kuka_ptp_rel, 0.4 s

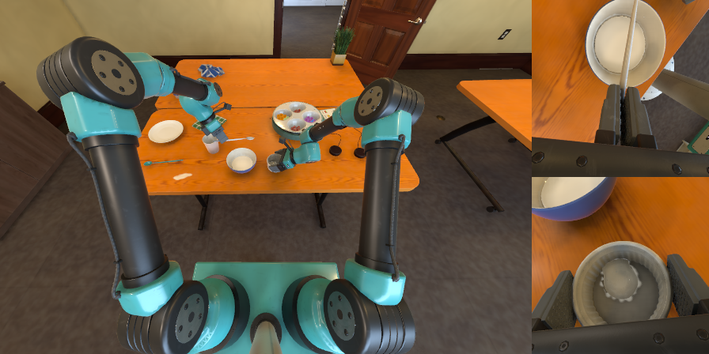R joints 0 56 97 74 34 38, 623 -47 48, 25 78 -58, 95 -31 0, 89. L joints -4 41 91 6 54 123, 640 193 184, -10 -41 -91, -83 -47 30, 6. Camera 42 0 750, 57 0 -82, 0 -100 0

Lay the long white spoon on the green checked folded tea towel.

R: PTP_REL {A1 4.46, A2 -1.78, A3 0.34, A4 -4.34, A5 2.20, A6 1.01}
R: GRIP(79.5)
L: PTP_REL {A1 4.97, A2 -1.41, A3 2.47, A4 19.20, A5 -18.50, A6 -17.77}
L: GRIP(0.0)
